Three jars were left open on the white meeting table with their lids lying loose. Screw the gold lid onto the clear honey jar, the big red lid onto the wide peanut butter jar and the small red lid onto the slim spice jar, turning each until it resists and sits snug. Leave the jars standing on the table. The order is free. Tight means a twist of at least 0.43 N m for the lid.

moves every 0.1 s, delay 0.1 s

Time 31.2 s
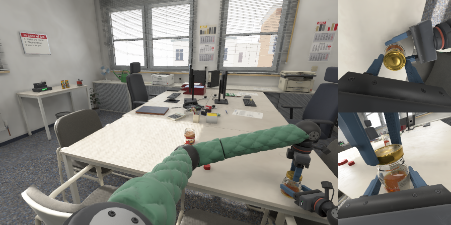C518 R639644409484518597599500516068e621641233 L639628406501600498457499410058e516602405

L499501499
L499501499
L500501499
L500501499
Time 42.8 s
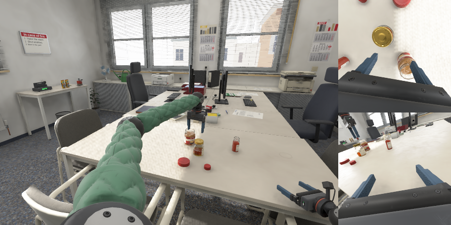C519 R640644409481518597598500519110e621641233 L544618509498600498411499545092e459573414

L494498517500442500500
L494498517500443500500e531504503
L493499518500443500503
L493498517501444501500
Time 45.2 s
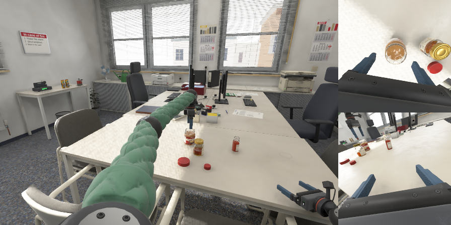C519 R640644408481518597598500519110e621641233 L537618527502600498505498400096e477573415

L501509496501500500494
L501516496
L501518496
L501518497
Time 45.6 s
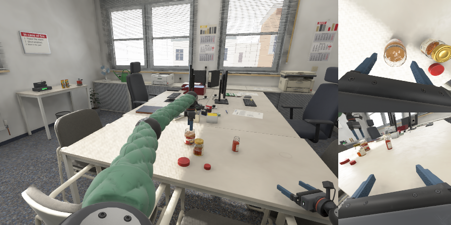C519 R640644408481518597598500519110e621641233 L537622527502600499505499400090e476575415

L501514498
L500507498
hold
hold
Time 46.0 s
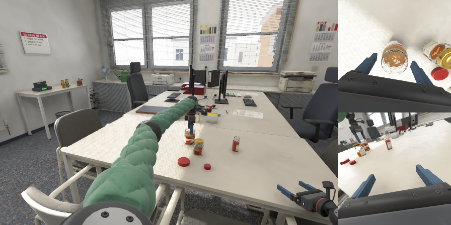C519 R640644408481518597598500519110e621641233 L538629526502600499505499400090e477578415

L499497497500500500460
L499498497500500500460
L499498498500500500460
L499498498500499500460
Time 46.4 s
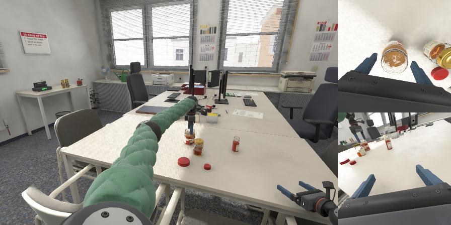C519 R640644408481518597598500519110e621641233 L538629526502600499505498400090e477578415

L499497498500499500460
L499497498500500500490
L499493498500500499490
L499485497501500500490
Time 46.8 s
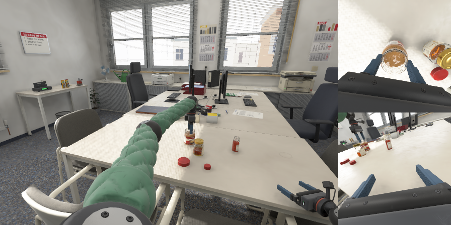C519 R640644408481518597598500519110e621641233 L538629526502600498505498400065e477578415

L498474497501500500500
L499463497
L499460498
L500464498
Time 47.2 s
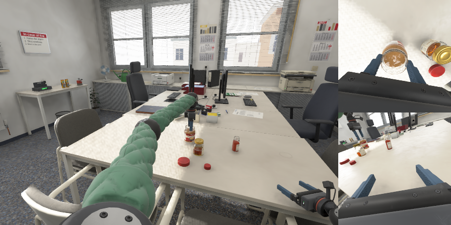C519 R640644408481518597598500519110e621641233 L537621526501600499505499400066e476575415

L500476498
L500487498
L500494498
hold
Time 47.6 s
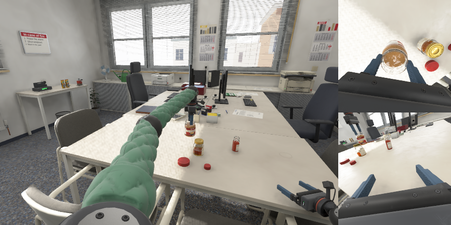C519 R640644408481518597598500519110e621641233 L538612526502600499505499400066e477572415

hold
L508496491500501500500e517498500
L519496484500502500500
L532496476500503500500
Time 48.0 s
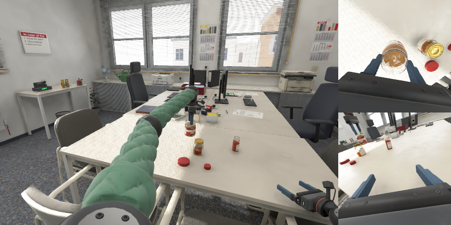C519 R640644408481518597598500519110e621641233 L538612526502600499505499400066e477572415

L540497471500504499500
L544497467500505499500
L544497464500505500500
L541496463500505500500
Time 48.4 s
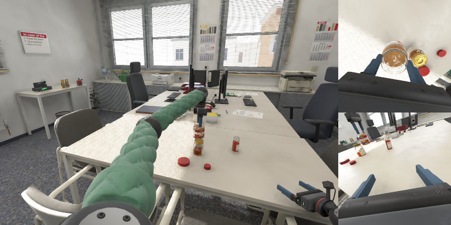C519 R640644408481518597598500519110e621641233 L554612515502600499499499400066e477574415

L541495461500505500500
L538494462500505500500e519506499
L538494461500505500500
L537495458500505499500
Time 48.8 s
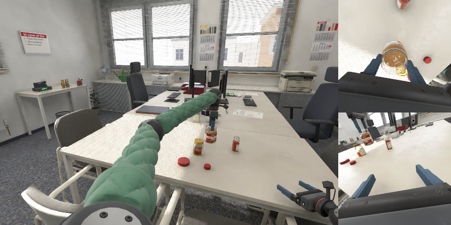C519 R639644408481518597598500519110e621641233 L571612500501600498492499400066e479577415

L537496455500505499500
L535497453499505500500e517507498
L533497452499505500500
L531495452500505500500
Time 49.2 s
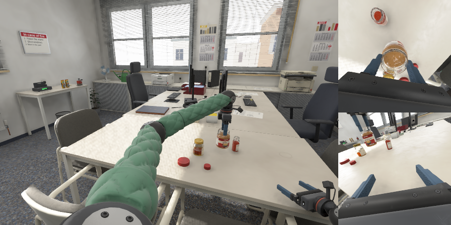C519 R639644408481518597598500519110e621641233 L586612483502600498485498401066e481579415

L530495453500505500500
L530494453500505500500
L531495452500505500500e523507497
L531497452500505500500
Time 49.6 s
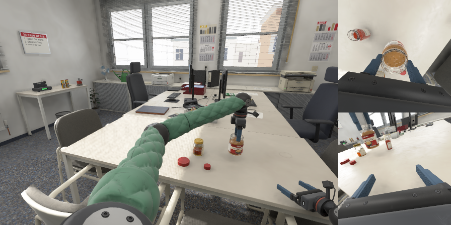C519 R639644408481518597598500519110e621641233 L599612464502600498478498402066e485581414

L530497451500505500500
L529497453500505500500e526509496
L529496454500505500500
L530495454500505500500
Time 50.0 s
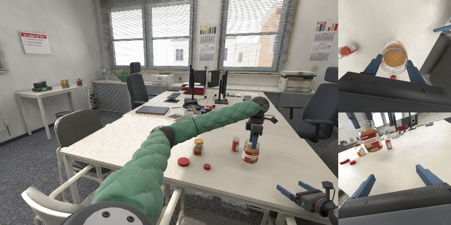C519 R639644409481518597598500519110e620641234 L611612445501600498471498404066e492584413

L530495453500505500500e531507494
L529495453500505500500
L530495450500505500500
L531496450500505499500
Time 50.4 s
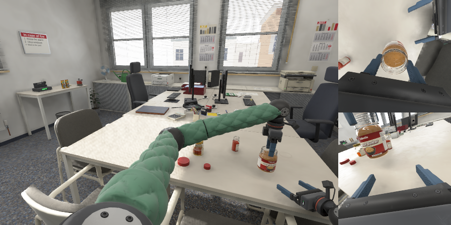C519 R639644409481518597598500519110e621641234 L623612427501600498464498407066e502585412

L530499454500505499500e534508490
L526508462500504500500
L521517471500503500500
L513529483
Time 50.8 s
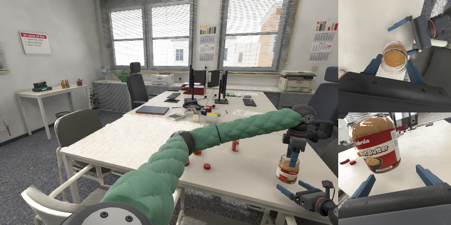C518 R639644409481518597598500519110e620641234 L635613409501600498458498409066e513588409

L504532494
L499528500
L498518500e503508497
R499497498 L499507499
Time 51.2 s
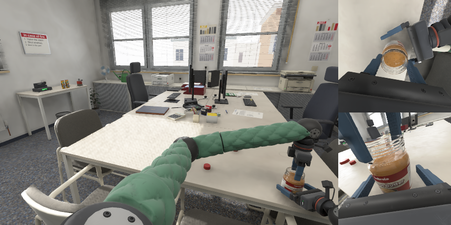C519 R639644409481518597598500519110e620641234 L639627405501600497457498410066e515594407

L499502498
hold
hold
hold
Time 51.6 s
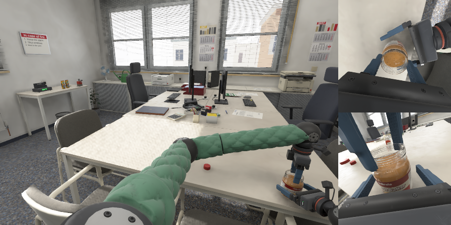C518 R639644409481518597598500519110e620641234 L639629406502600498457499410066e515595407

R500498499500500500460 L499503499500500500530
R500497498500500500460
R500497499500500499460
R499497499500500499460
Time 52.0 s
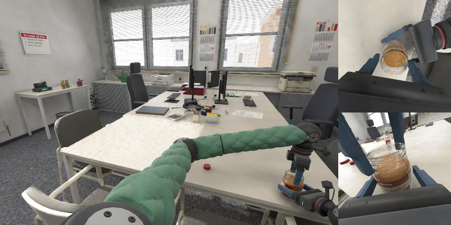C518 R639644409481518597598500519083e620641234 L639630406501600498457499410089e515595407

R499498499501500500490
R499498498501500500490
R499498498500500500490 L499496498
L499491499
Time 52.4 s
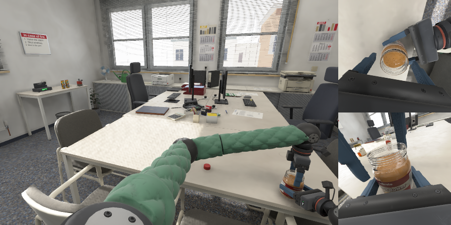C518 R639644409481517597598500520077e620641234 L639630405501600498457499410096e515595407

L499484500
L499479500
L499480499
L500487499
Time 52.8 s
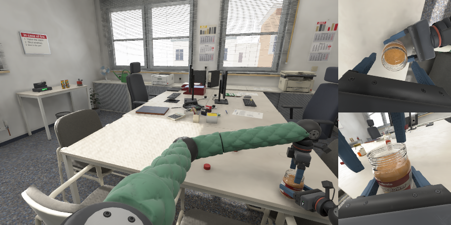C518 R639644409481518597598500519077e620641234 L639626406501600498457499410096e515593407

L500494499
hold
hold
hold
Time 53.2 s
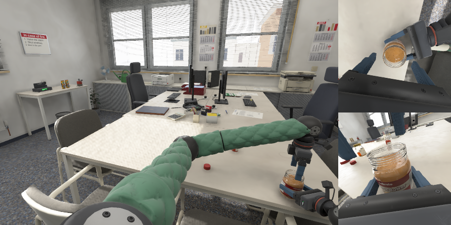C518 R639644409481518597598500519077e620641234 L639623406501600498457499410096e515592407

L490497503
L480496508
L466494516e473496508
R499498499 L458493520500500501500
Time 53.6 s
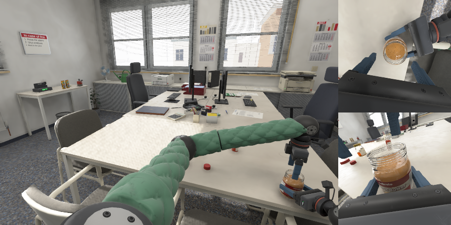C518 R639644409481518597598500519077e620641234 L635622407501600498457499410096e511592409

L454493523
L454496522
L453500523
R500497498 L451504523
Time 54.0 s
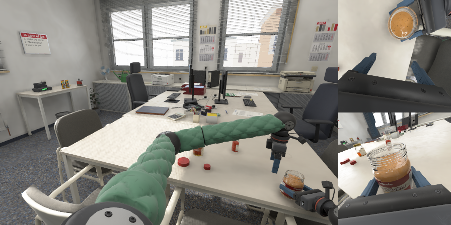C518 R639644409481518597598500519077e620641234 L620621415501600498457498410096e494589413

L451506523e456491504
L451505523
L451506522
L450508522
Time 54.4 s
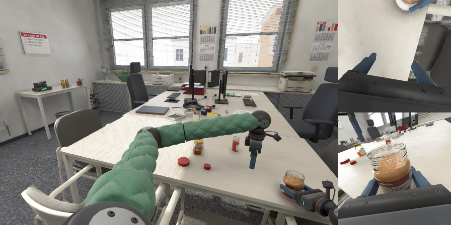C519 R639644409481518596598500520077e621641234 L598623426501600498457498410096e474584414

L449509521
R499498499 L450508521
L449508522
R499498499 L451508522
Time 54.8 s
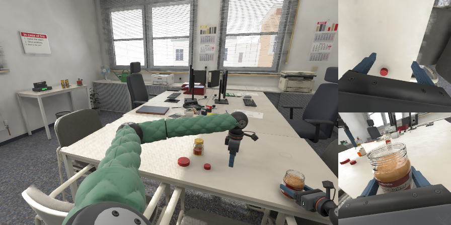C519 R640644409481518597598500520077e621641234 L578627436501600498457498410096e454578413

L451509525
L451509526
L450507526500500500500
L451505523
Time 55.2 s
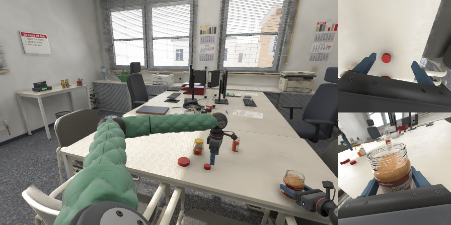C519 R640644409481518597598500519077e621641234 L560631444501600498457498410096e437569409

L451505523
L451506524
L451506525
L454505523
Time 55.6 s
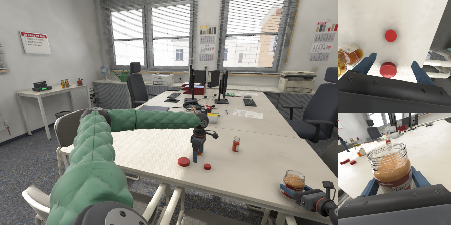C519 R640644409481518597598500519077e621641234 L538635456501600498457498410096e424559405

L463504518
L475503512
L487502506
R500498498
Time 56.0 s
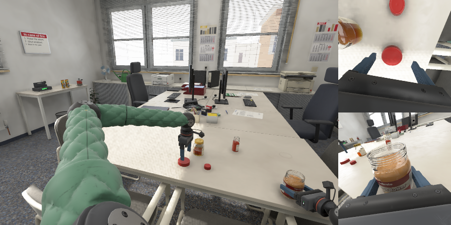C518 R640644409481518597598500519077e621641234 L523638464501600498457498410096e418552401

L499498499
hold
R499497499
hold
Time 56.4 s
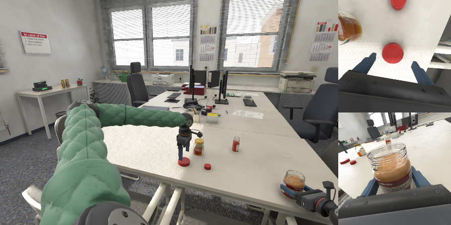C519 R640644409481518597598500519077e621641234 L522638465501600498457498410096e417552401

hold
L501498499
hold
hold
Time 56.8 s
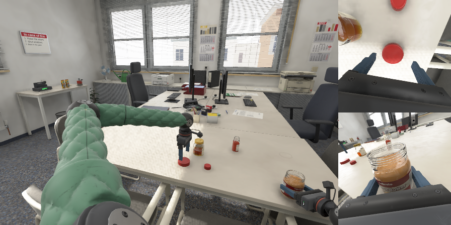C519 R640644409481518597598500519077e621641234 L522638465501600498457498410096e417552401

hold
L499505501500500500497
L499514503500500500496
L498521503500500499506
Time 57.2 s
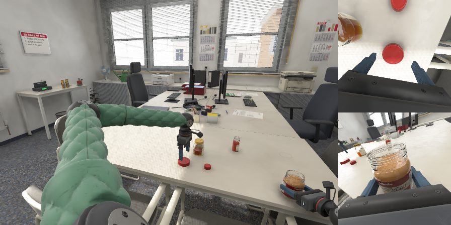C519 R640644409481518597598500519077e621641234 L522638465501600498457498410096e417552401

L498523502
L498521500
L499518498
L500510498
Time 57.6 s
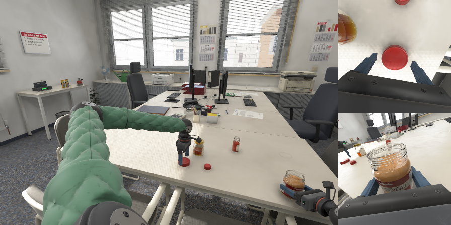C519 R640644409481518597598500519077e621641234 L522647466501600497457498410092e419554402

hold
hold
L499497499501500500460
L499497499501500500460
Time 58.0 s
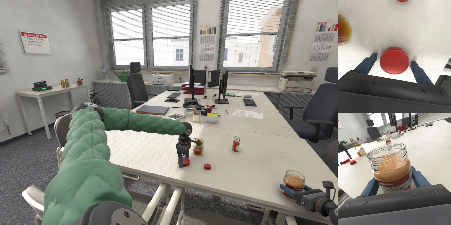C519 R640644409481518597598500519077e621641234 L522652466501600497457498410092e420555402

L499498499500500500460
L500498499500500500490
L500497499500500500490
L499491499500500500490
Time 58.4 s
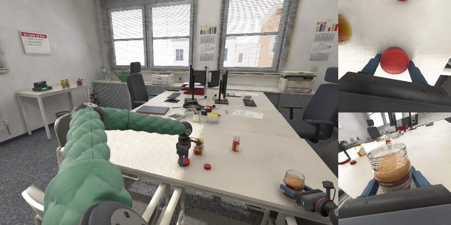C519 R640644409481518597598500519077e621641234 L522652466501600498457498410072e420555402

L499483499
L499474498
L499470497
L499472499
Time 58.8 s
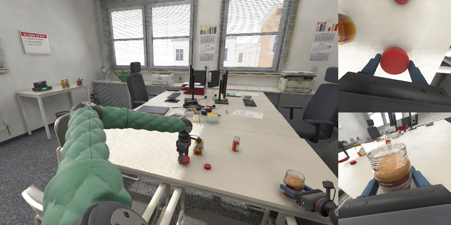C519 R640644409481518597598500519077e621641234 L522646466501600498457498410072e419553401

L499478500
L499487500
hold
hold
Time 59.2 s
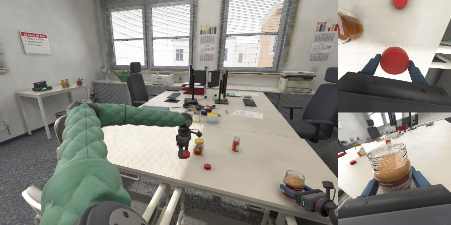C519 R640644409481518597598500519077e621641234 L521638466501600498457498410072e417551400

hold
hold
hold
L498498500
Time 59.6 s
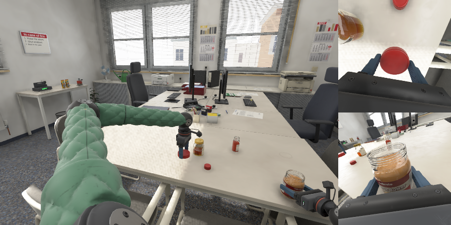C519 R640644409481518597598500519077e621641234 L521638466501600498457498410072e417551400

hold
hold
hold
L509495494
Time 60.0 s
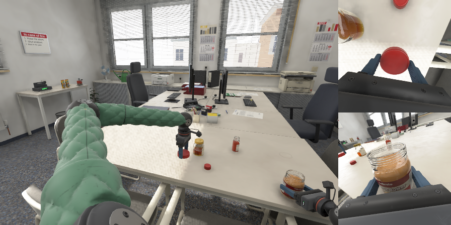C519 R640644409481518597598500519077e621641234 L521638466501600498457498410072e417551400

L519493489
L532491482
R500498498 L540489475
L547488471
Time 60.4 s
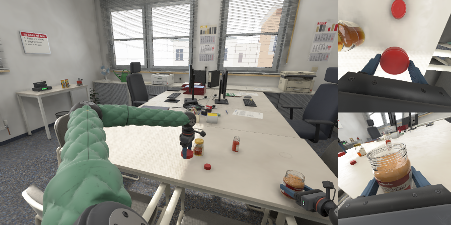C519 R640644409481518597598500520077e621641234 L528636463501600498457498410072e420554402

L551487470
L551487472
L551487473e541530515
L550488473
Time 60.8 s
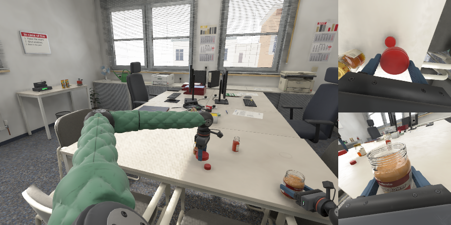C518 R640644409481518597598500520077e621641234 L548632451501600498457498410072e430564407

L550487472
R499498499 L550490470
L551489470
L552489471
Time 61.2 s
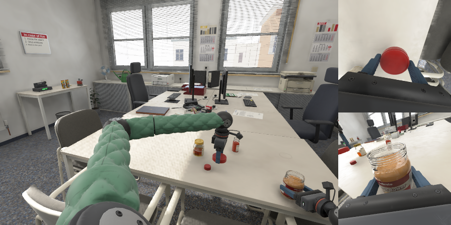C518 R640644409481518597598500520077e621641234 L569629441501600498457498410072e446575412

R500498498 L552489474e555522506
L551490475
L552489474
L552490474
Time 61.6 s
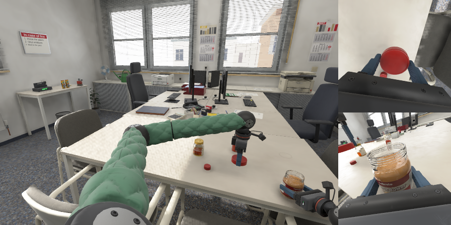C518 R640644409481518597598500520077e621641234 L587625431501600497457498410072e466583414

L552490474
L552491474
L552491473
L551494472e558508491
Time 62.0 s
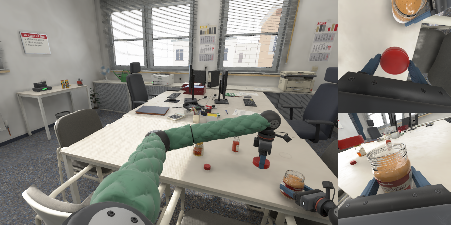C518 R639644409481518597598500520077e621641234 L612621420501600497457498410072e488589413

L549496472
L545497475
L539499479
L526504486
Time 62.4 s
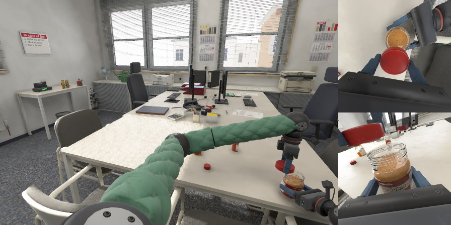C518 R639644409481518597598500520077e620641234 L632620409501600497457498410072e509591410

L513508491
R499498499 L504507496
hold
hold
